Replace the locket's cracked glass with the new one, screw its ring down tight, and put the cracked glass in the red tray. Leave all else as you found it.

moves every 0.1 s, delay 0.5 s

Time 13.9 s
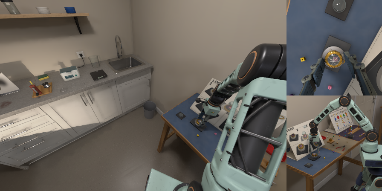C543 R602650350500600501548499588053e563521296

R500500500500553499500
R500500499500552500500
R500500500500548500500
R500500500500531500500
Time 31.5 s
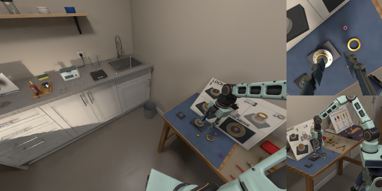C543 R606643342500600499524499403053e592523271

R500501500
hold
hold
R500505500500500500490
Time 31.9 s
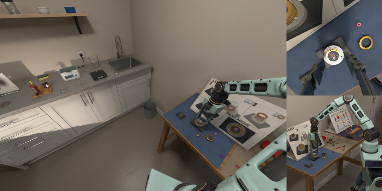C543 R603645348500600500528500404053e593526275

R500509501
R500509501
R500507501
R500504500
hold
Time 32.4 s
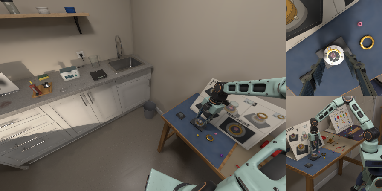C543 R603646348500600499529499404053e594527276

hold
hold
hold
R500500500500500500482
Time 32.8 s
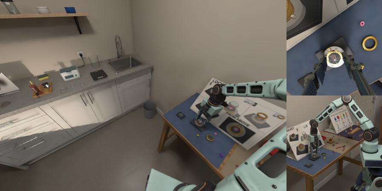C543 R603649348500600499529499404043e594528277

hold
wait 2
R500500500500500500492
hold
R499497500
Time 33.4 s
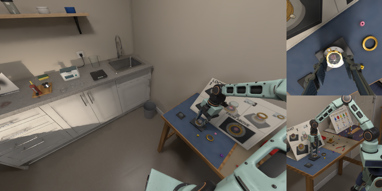C543 R603649348500600499529499404032e594528277

R499492500500500500504
R496487499
R491484497
R481485493
